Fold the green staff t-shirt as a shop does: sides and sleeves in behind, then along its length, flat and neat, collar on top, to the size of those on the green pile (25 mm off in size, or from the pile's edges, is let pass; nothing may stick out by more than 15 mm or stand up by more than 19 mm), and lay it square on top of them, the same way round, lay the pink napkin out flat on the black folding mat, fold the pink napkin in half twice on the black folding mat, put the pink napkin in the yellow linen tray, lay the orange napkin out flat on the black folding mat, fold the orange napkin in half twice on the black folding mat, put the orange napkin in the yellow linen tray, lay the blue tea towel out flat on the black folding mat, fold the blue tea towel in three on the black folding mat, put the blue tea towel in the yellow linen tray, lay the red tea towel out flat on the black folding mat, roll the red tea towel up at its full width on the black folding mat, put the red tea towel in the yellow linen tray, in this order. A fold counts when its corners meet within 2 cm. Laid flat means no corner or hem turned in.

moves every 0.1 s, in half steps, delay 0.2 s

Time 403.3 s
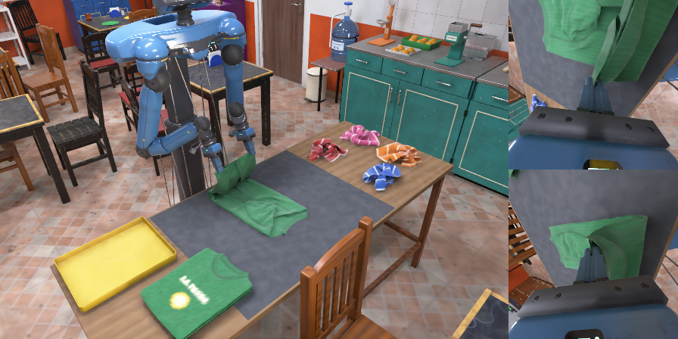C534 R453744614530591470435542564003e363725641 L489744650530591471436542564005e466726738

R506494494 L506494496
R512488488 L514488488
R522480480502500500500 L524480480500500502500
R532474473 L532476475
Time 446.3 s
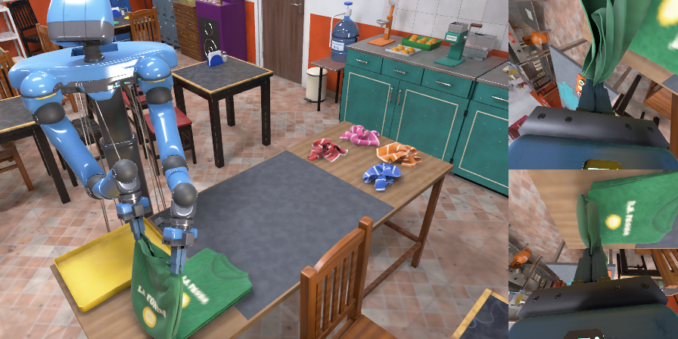C534 R399718481512592463572517567007e344711546 L436718444488578439561554558007e418695552

R530512528504500496500 L528512528
R530514528504500496500 L528516526504502500500
R528516528506500498500 L530516526
R528516526506500498500 L528516526502500498500
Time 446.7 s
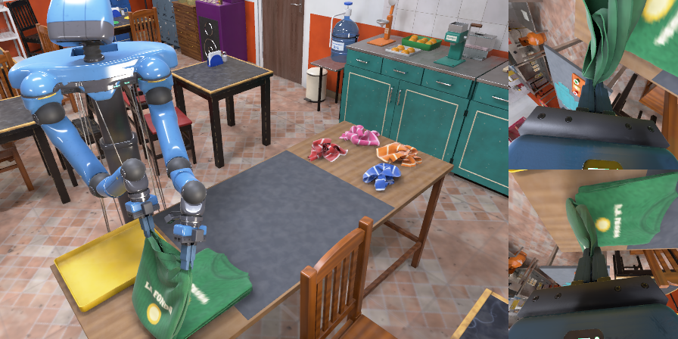C534 R406721487515593467572513568007e346711548 L442721450488580441562552558007e421699555

R526516526506500496500 L526518526504500498500
R524518524506500496500 L524516526
R524520524506500498500 L524518526
R526520524 L526522524
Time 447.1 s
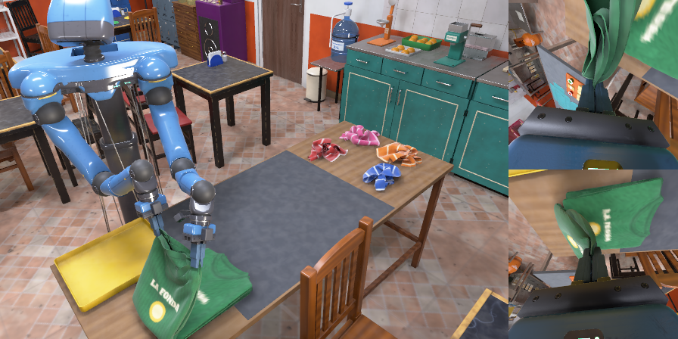C534 R412725492516594471573508568007e348711551 L448725456489581443563550559007e424702558

R526522524506500498500 L526520522502502500500
R522524524506500498500 L524524522
R522526524506500498500 L524528522
R522528524506500498500 L522528524
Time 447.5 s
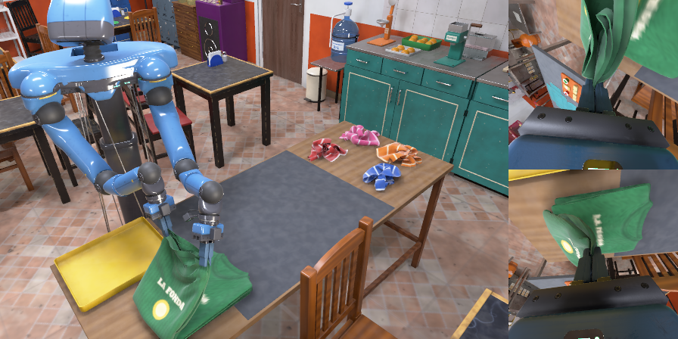C534 R417730497517595475573505568007e350711553 L454730461488582444563550559007e426706562

R522528522506500500500 L524528524502500500500
R522528522506500500500 L522530522
R522528520506500498500 L520528520
R520530518 L520530520
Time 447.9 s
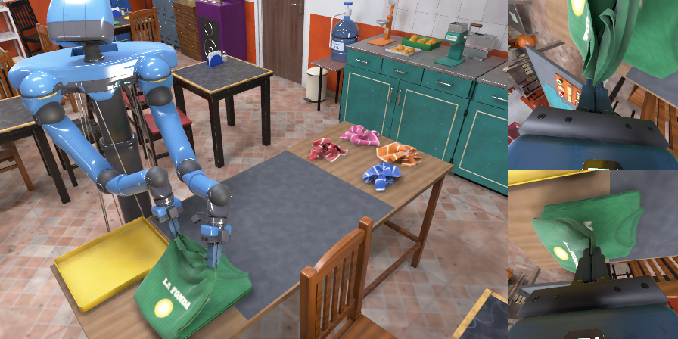C534 R422737502517596479573502568007e351711555 L459736466488582445563549560007e428709565

R518530518 L520532518502500498500
R518532520 L518532518
R520534520 L518532520
R520534520 L518534520
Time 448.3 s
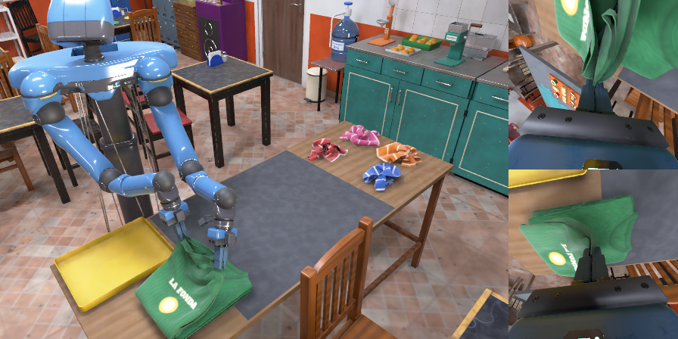C534 R427744506518597481573500569007e352712557 L463744470489583445564548560007e430712569

R518532518 L518534518500500498500
R516532516 L518534516
R516534514 L516534514
R514536514 L514536516
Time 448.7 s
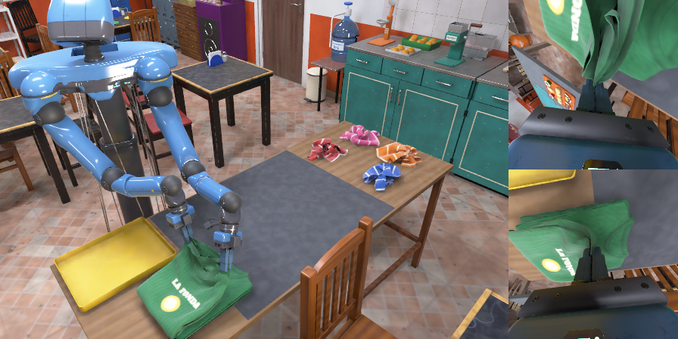C534 R431751510518597481573500568007e353712560 L468751474489583445564548560007e430715572

R514536514 L514536516
R514538514 L514538516
R514536512 L514536514
R510528510 L510530510
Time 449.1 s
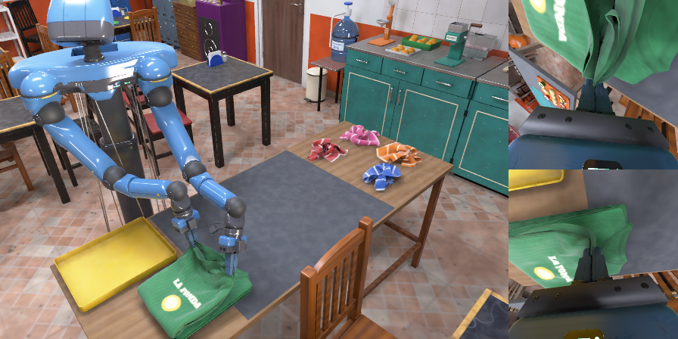C534 R434760513518597481573500568007e354712562 L471760477489583445564548560007e431717574

R506518506 L506520506
R502508504
L500500502
hold
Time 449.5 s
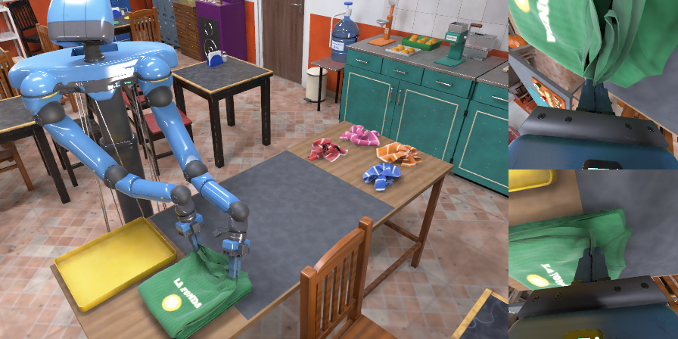C534 R436766515517597481573500568007e355712563 L473766479489583445564548560007e432717576

hold
hold
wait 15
R502504502498500500500 L502504502
R504508504496500500500 L504510502
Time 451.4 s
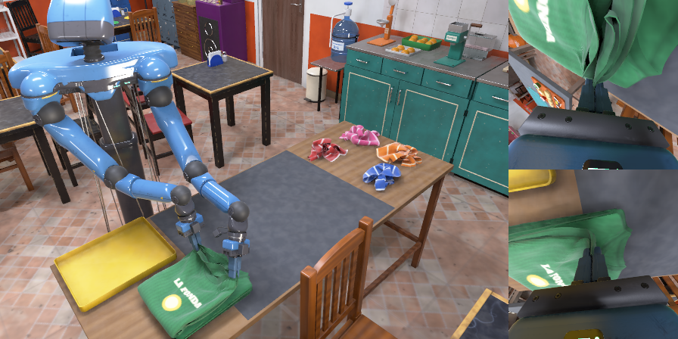C534 R436766515518597481573500569007e355712563 L473766479489583445564548560007e432717576

R508516508496500500500 L508518504498500502500
R510522510496500500500 L512522508
R512522510496500500500 L512524508498500502500
R512520508496500500500 L512522508498500502500
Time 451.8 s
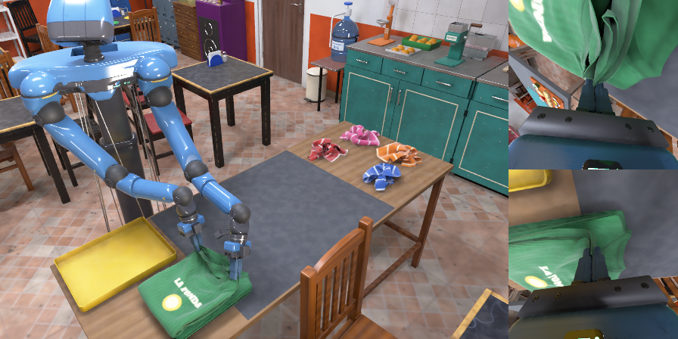C534 R438768516517596479573502569007e355712564 L474769480488583445563549560007e433717576

R508520508496500500500 L510518508498502502500
R506518508 L508516506
R506516506498500498500 L508514506498500502500
R506514506496500498500 L508514506
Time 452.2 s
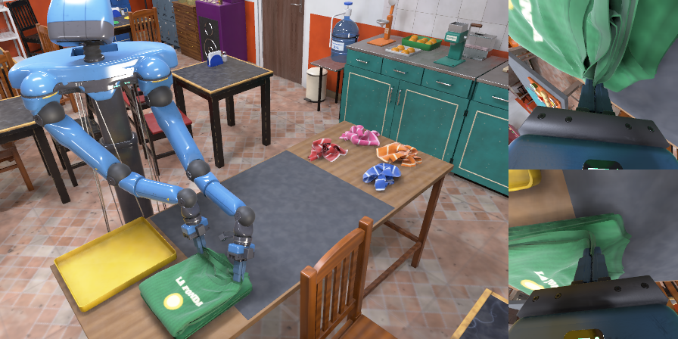C534 R440773518517596476573504568007e357710565 L477773481487582444563551559007e435716577

R504514506 L506514506
R504514506498500500500 L504510506498500500500
R504512504496500500500 L504508504498500502500
R502510502 L504508502
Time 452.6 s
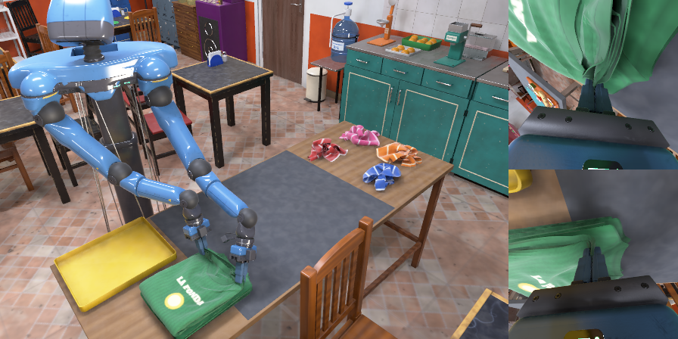C534 R441776519518595474573505568007e358710566 L478776482486581443562552558007e436716577

R500508502
R500506502500500500500
hold
hold
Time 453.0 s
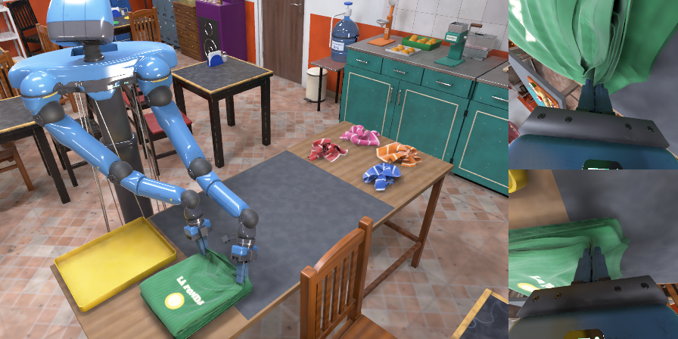C534 R441777519518594471573507568007e358709567 L478777483485580442562553558007e437715577

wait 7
L502502502502500498500
R500504502502500498505 L502500502504500498505
R502500504 L504498502504500496500
R502498504500500498511 L504494502504500496511
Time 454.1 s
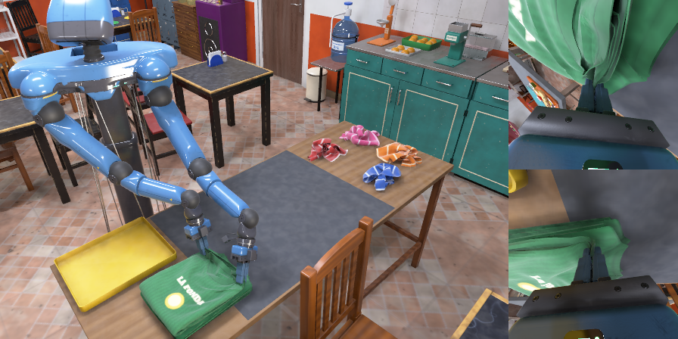C534 R442777520518594471573507568007e358710567 L479777483485580442562553558007e437715577

R504498506 L504494504504500496500
R506498506500500498500 L504496506504500496500
R506496506502500496500 L504498506502500496500
R506498508502500496500 L506498506502500496500
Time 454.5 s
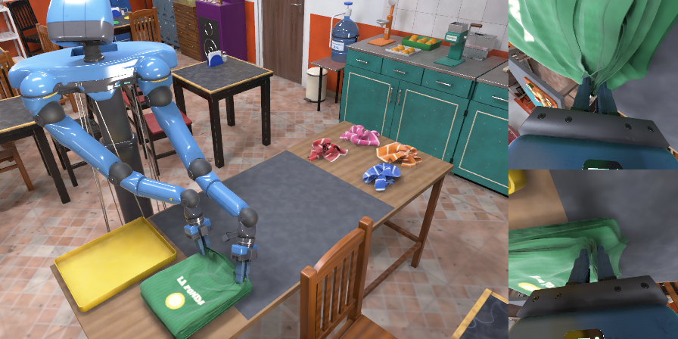C534 R442777520519594471573506568018e358711568 L479776483487582444563550559018e436716577

R506500508502500496500 L508498508504500496500
R510500510502500494500 L510498510504500496500
R510502512502500494500 L512500512
R512500512502500496500 L512500512502500498500
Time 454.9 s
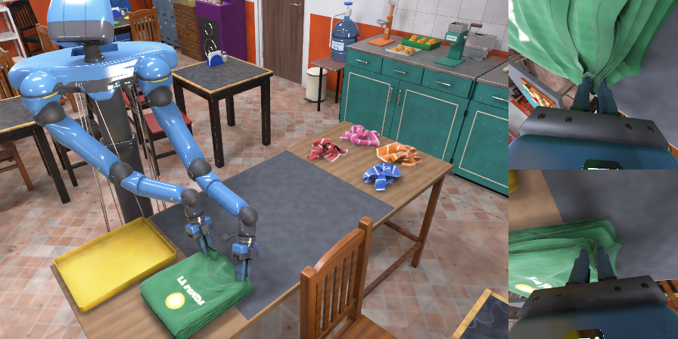C534 R444776522521594472573503568018e358711568 L481776485490584446565547561018e436716578

R514500512502500496500 L512500512502500496500
R514498512502500496500 L512500512502500496500
R514500514502500496500 L512502514504500498500
R514500514502500494500 L514502514
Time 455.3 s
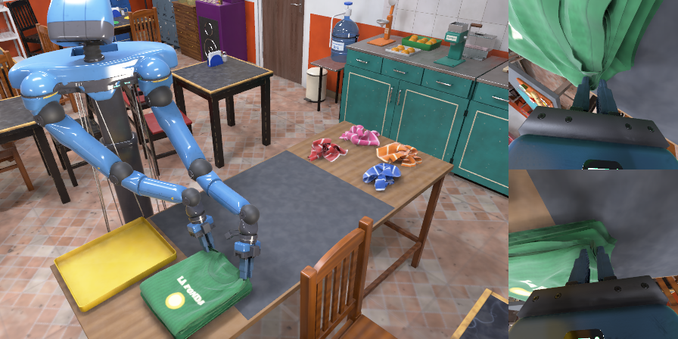C534 R446777524525593474573500568018e358711569 L483776487492585448566544561018e437717579

R514500514502500494500 L514500512502500498500
R512498512502500496500 L514498512
R508494510 L512494514502500498500
R504490508502498502506 L512490514502500498506
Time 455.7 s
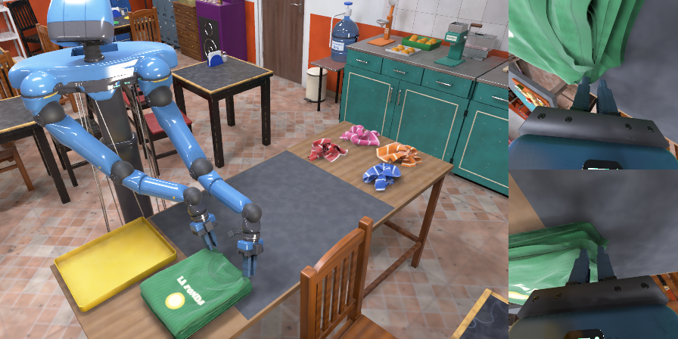C534 R449777527528593475573496568018e359711570 L486776490493586450566542562018e438717579

R502482508504498502500 L510482512502500496500
R500474510 L508474512
R496470512502500502500 L508470514502500498500
R492468512502500504500 L510468518504500498500
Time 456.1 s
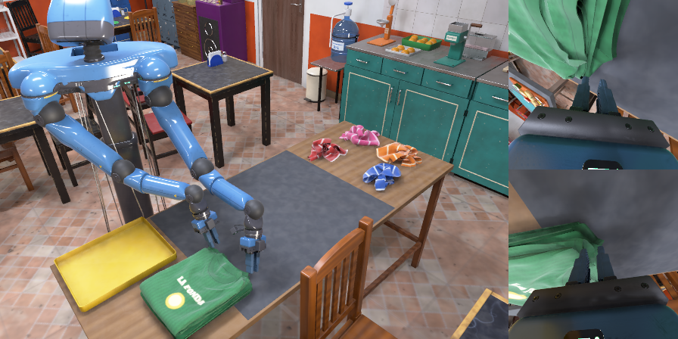C534 R451774529528593477573495569018e360710570 L489774493495587451567540563024e438717581

R476464518502500506500 L508466526506500498500
R456460527502500508500 L503464536510502496500
R435456537502500508500 L499460544512502496500
R423454545504500508500 L495460548512502496500
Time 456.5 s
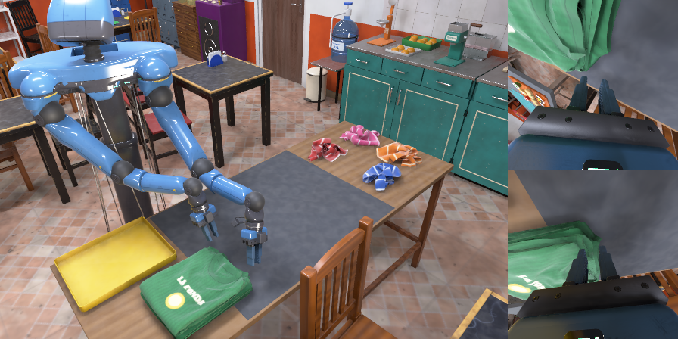C534 R448767532526594479573496568024e358713572 L491767497496588453568537564024e438719583

R429462543504500510500 L493466542512502496500
R447476531502500510500 L494478530512502498500
R474490516 L498488514
R492498506
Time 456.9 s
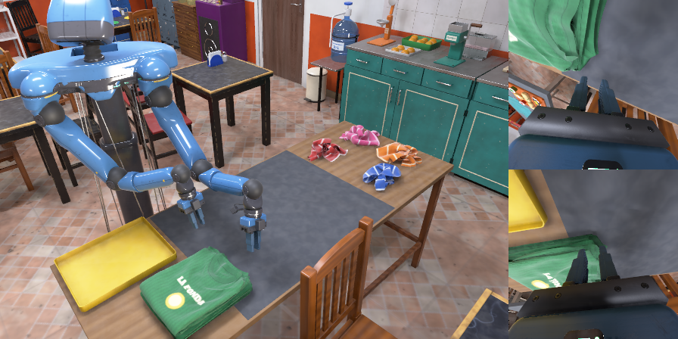C534 R434758541520596481573498569024e349723576 L491759507499592461570529566024e437722586

hold
R500500500
hold
L498498502500500498500
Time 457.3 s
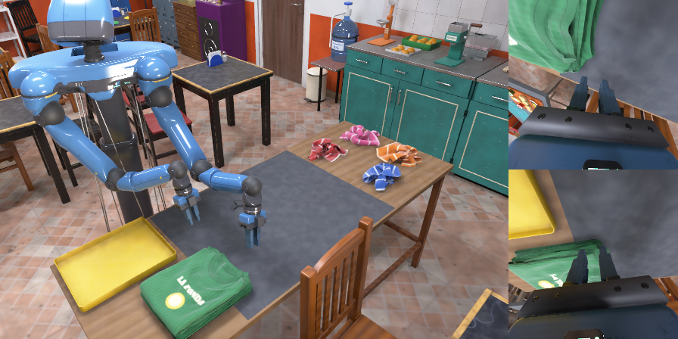C534 R430756543518596481573500568024e347725577 L490758509498593464570527566024e437722585

R500500500500498500500 L498500500498506496500
R502500496498494498500 L498502494496518494500
R504502492496492496504 L498502490496526490504
R506504488496492496500 L494502488496528488500
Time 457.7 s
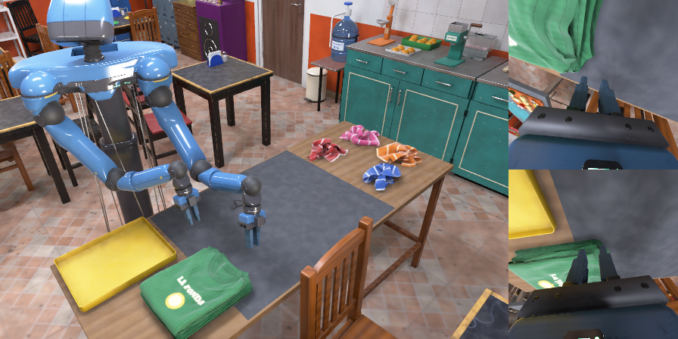C534 R430756543518597481572500569024e347725577 L490758509499593464572526565024e436722586

R508504484498492496500 L490502486496526490500
R510506480498492496500 L488504482494526490500
R510508476496492496500 L486506478494528490500
R512506474496490496500 L484508476494528490500
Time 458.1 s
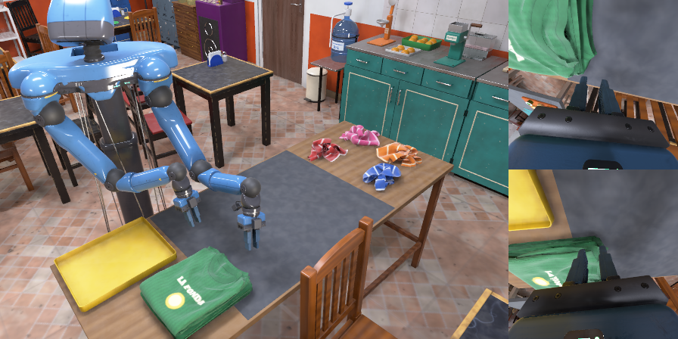C534 R432757541522595480568500573025e346725577 L489758506499592461585522548028e436722585

R514508472496490496500 L482506474494526488500
R516510470496492496500 L480508474496526488500
R516510470498492494500 L480508472496526490500
R518510470498492494500 L480508472494528490500
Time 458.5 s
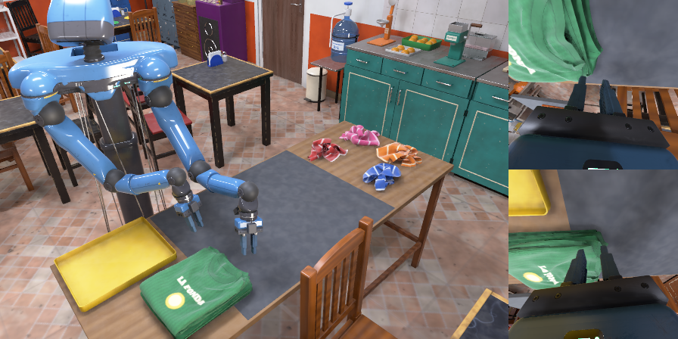C534 R434759535526594479563500578028e347724574 L486760501498590457595516528028e434722584

R518514472496492496500 L480510472494528490500
R518514472496490496500 L482512472494526488500
R518514472496490496500 L484514472494526488500
R518516474496492496500 L484514472494526490500
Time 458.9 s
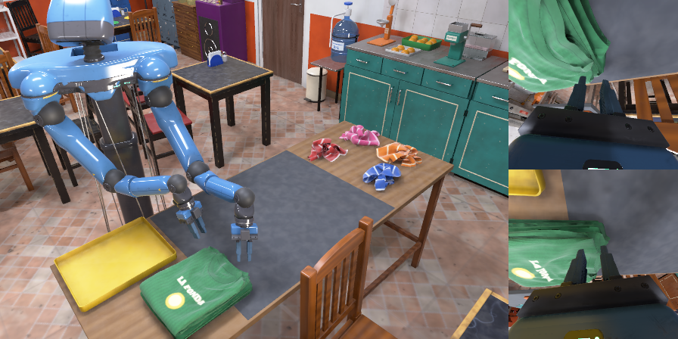C534 R438762528530593479558500582028e348722571 L481762495495589455599509507028e433722582

R520520474498494496500 L484516472496520492500
R524522472 L482522470498510496500
R522526474 L484526470
R520528478 L486528474
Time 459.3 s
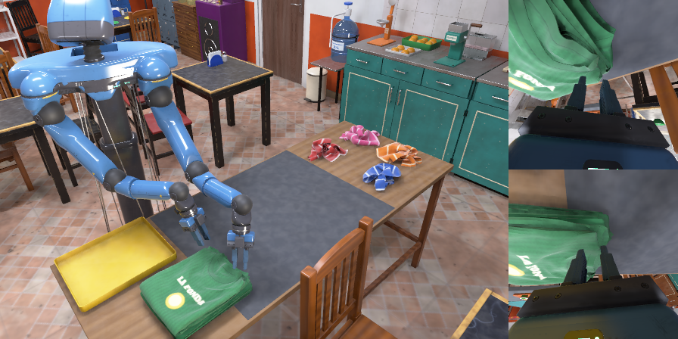C534 R443766522534592479552500585028e350719568 L478766488494588452599501488028e432720579

R514526484 L490528484
R506524492 L496524496
R500522500 L498522502
R498520502 L498520502
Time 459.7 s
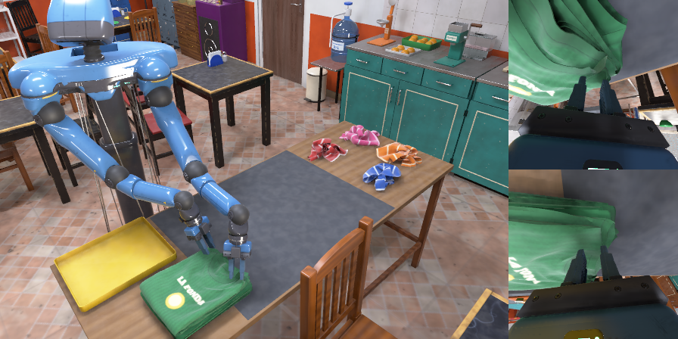C534 R447772517534592479552500585028e355712564 L475772483494588452599500487028e432717576

R500516502 L500516500
R502512500 L500510500
L500508500
R500502500 L500504500
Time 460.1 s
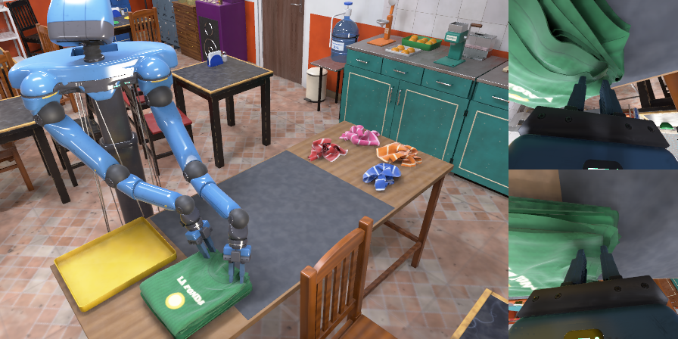C534 R447777517535591479552500585028e356711564 L475777483494588452599500487028e432717575

hold
R500502500500500500494 L500502500502500500494
hold
R500502500500500500494 L500502500500500500500
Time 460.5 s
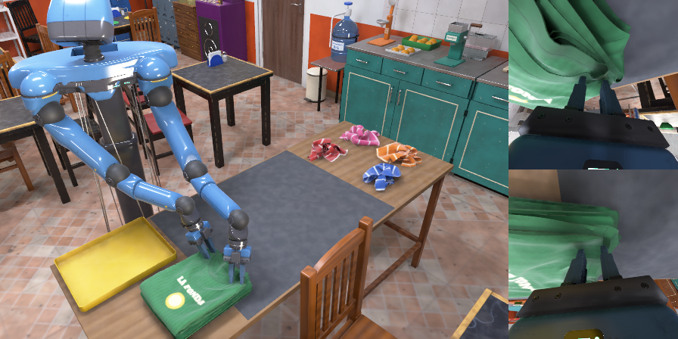C534 R447777517535591479552500585028e356711564 L475777483494587452599500487028e432717575

hold
hold
hold
hold
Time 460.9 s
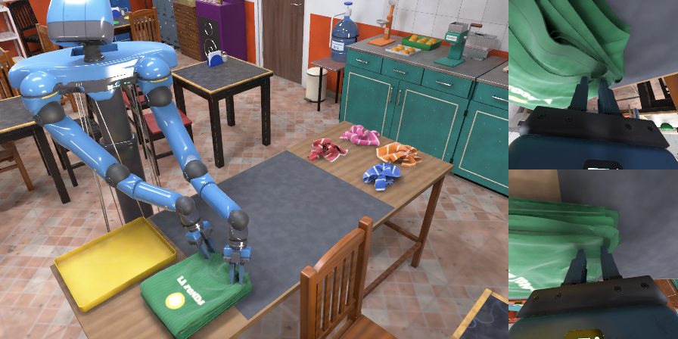C534 R447778517535591479552500585028e356711564 L475777483494588452599500487022e432717575

L500502500500500500504
hold
L500500500
R500500500500500500495 L500500500500500500496
hold
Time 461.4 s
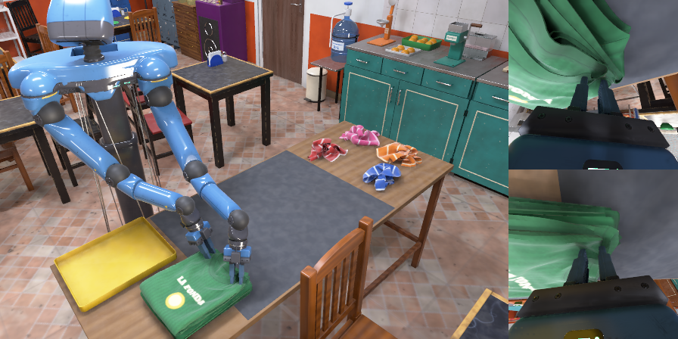C534 R447778517535591479552500585022e356711564 L475777483494588452599500487022e432717575

hold
hold
hold
hold
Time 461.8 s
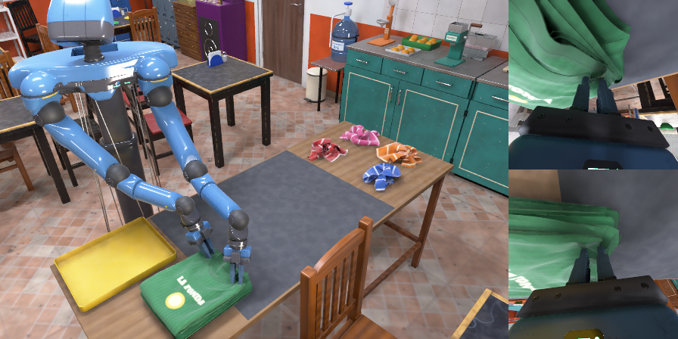C534 R447778517535591479552500585017e356711564 L475777483494588452599500487018e432717575

R500502500500500500495 L500502500500500500494
hold
hold
hold
hold
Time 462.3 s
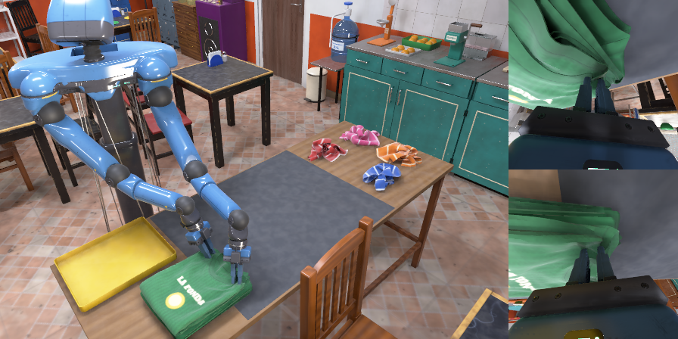C534 R447778517535591478552500585018e356711564 L475777483494588452599500487013e432717575

hold
R502500500500500500496 L502500500500500500497
L502500500500500500505
hold
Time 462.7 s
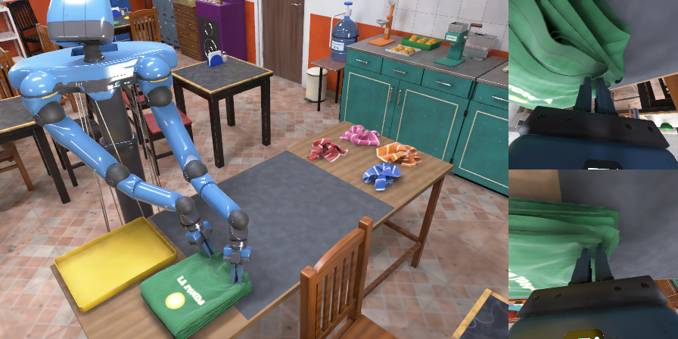C534 R447778517535591478552500585008e356711564 L475777483494588452599500487013e432717575

L500502498500500500509
R500502500500500500497 L500502498500500500497
L500500500
R500500500502500500505 L500500500500500500497
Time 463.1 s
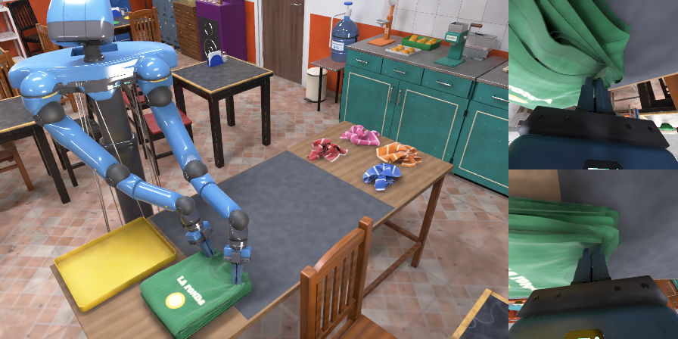C534 R448778517534591478552500585002e356711564 L475777483493588452599501487008e432717575

R500500500
hold
L500500500500500500505
L500500500500500500495
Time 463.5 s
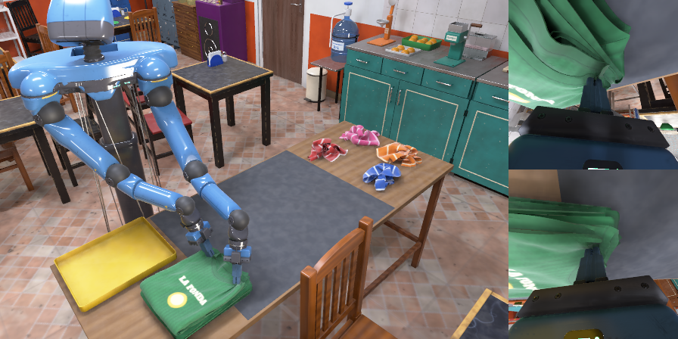C534 R447778517534592479552500585002e356711564 L475777483493588452599501487003e432717575

L500502500
hold
R500500500500500500495
hold
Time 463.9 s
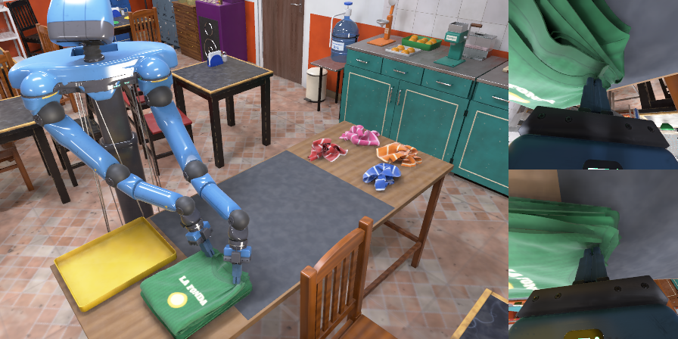C534 R448778517534591479552500585004e356711564 L475777483493588452599501487002e432717575

hold
R500502500
hold
hold
hold
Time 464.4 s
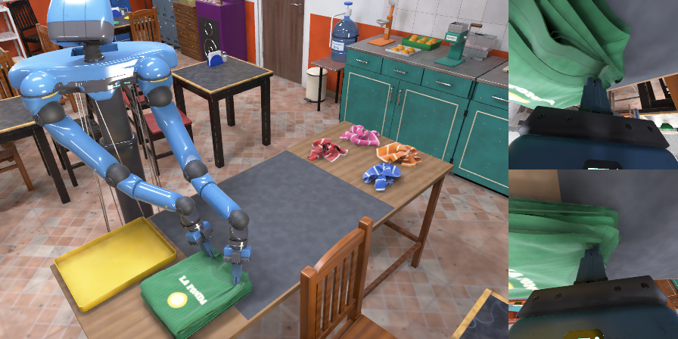C534 R448778517535591479552500585002e356711564 L475777483493588452599501487002e432717575

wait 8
R500496500 L502496500
R500490500 L502490500
R502484500 L502484500
R502480502 L502478500
R502478504 L502478502
R502484504 L504484502
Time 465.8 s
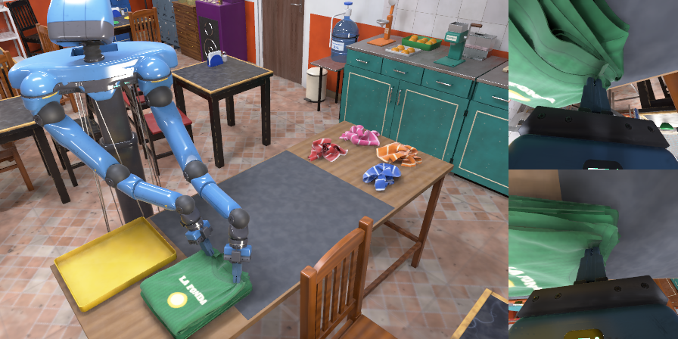C534 R448776517534592479552500585002e356711564 L475776483493588452599501487002e432717575

R504490504 L506490502
R506494506 L508494502
R506496508 L512498504
R506496510 L516498506
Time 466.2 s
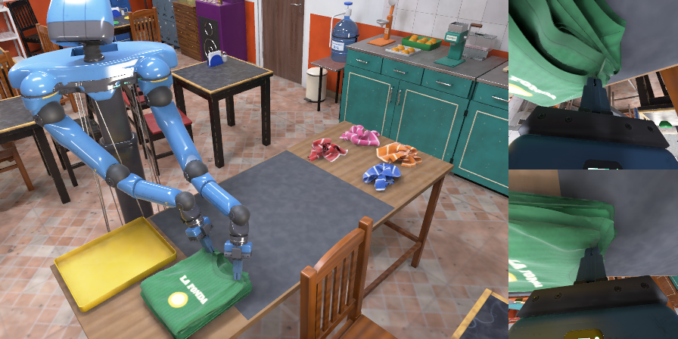C534 R448772518534591479552500585002e356711564 L476772483493588452599501487002e433717576

R508498510 L516498506
R508498510 L514496504
R504498508 L510496502
R502498506 L508498502
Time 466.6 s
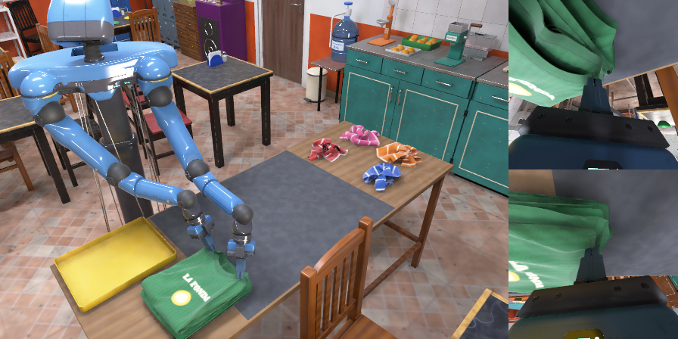C534 R450772520534591479552500585002e357710565 L479772484493588452599501487002e434716576

hold
hold
R500500500
hold
